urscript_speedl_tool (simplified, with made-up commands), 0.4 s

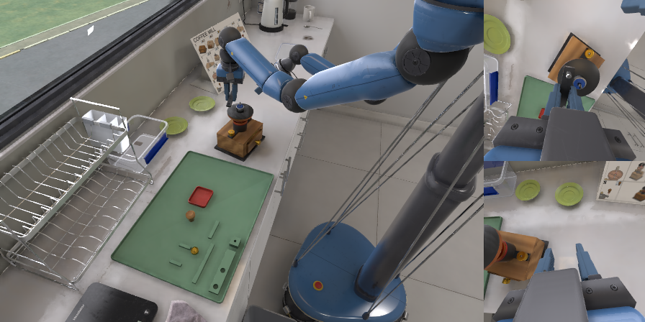R 83 714 1149, -65 75 13, 20 0 98, 44. L -36 649 980, 0 100 0, 99 0 -16, 17. Base. Camera 1737, 1 71 70, 100 -1 0

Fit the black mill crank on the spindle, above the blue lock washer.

right: speedl(in_tool([0.000, 0.000, 0.000, 0.00, 0.00, 0.00]), a=5)
right: rq_move(136)
left: speedl(in_tool([0.099, 0.071, 0.009, 0.00, 0.00, 0.00]), a=5)
left: rq_move(255)
set_base([0.000, 0.000, 0.000])
